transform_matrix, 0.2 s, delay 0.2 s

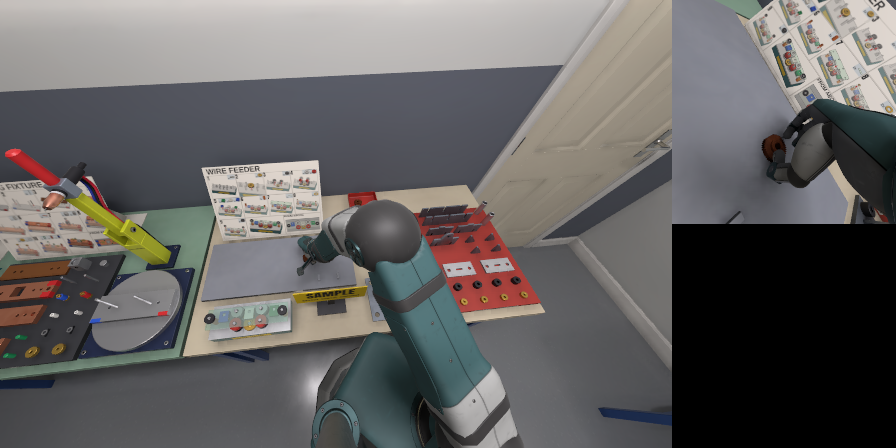R 267 524 32, 0 -1 -100, 39 92 -1, 12, tips 18 28 107, 18 67 108, 7 43 74. Base. Head 34 55. Camera 0 214 807, 48 32 -82, 56 -83 0
matrix: -0.922 0.387 0.000 0.267 0.387 0.922 -0.009 0.524 -0.004 -0.008 -1.000 0.032; gripper: 0.012; thumb: 0.018 0.028 0.107; index: 0.018 0.067 0.108; middle: 0.007 0.043 0.074
base: 0.000 0.000 0.000
head: 0.599 0.957

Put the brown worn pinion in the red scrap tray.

matrix: -0.922 0.387 0.003 0.267 0.387 0.922 0.003 0.525 -0.001 0.004 -1.000 0.021
head: 0.596 0.957
